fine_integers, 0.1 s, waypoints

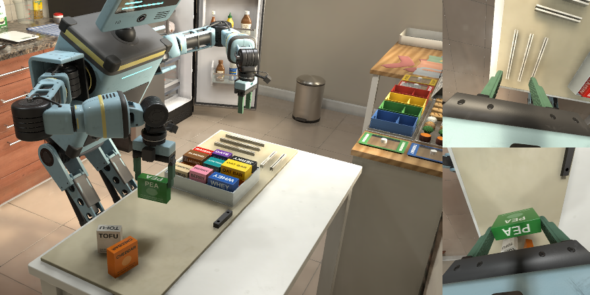R 478 -336 175, 0 -1 -100, 99 17 0, 92. L 434 351 168, 0 0 -100, -1 -100 0, 56. Base. Camera 1202 -1352 876, -41 81 -43, 88 47 5
47794,-33635,17520,20249,23951,-111,9189,43386,35117,16822,31405,-131,3,5602,0,0,0

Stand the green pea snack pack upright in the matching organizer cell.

50392,-25574,17612,19889,24273,35,8031,43395,35038,16773,31290,-123,-18,5602,-68,16,1
